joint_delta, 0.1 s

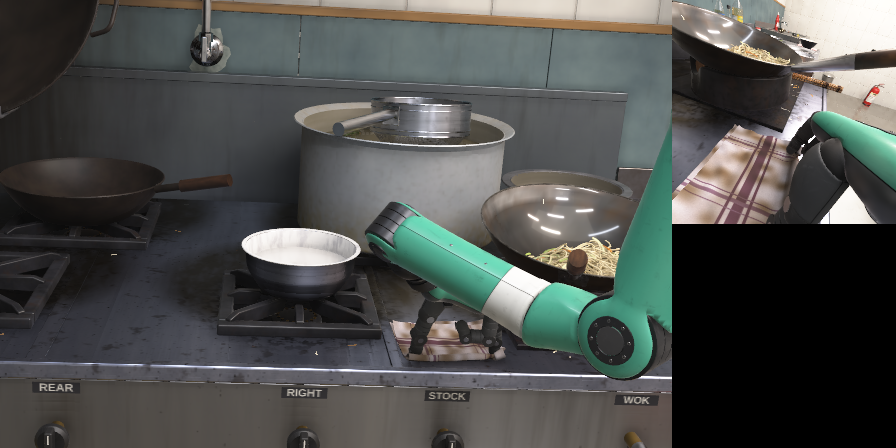R joints 2 6 95 -42 -111 126, 507 -175 819, 21 -23 -95, -70 -72 2, 75, tips 20 -9 152, 22 118 155, 8 54 93. Camera -270 1067 1442, 62 -73 -29, -75 -66 6

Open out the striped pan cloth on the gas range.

R502498499496501498509t500495500i500508498m500500500
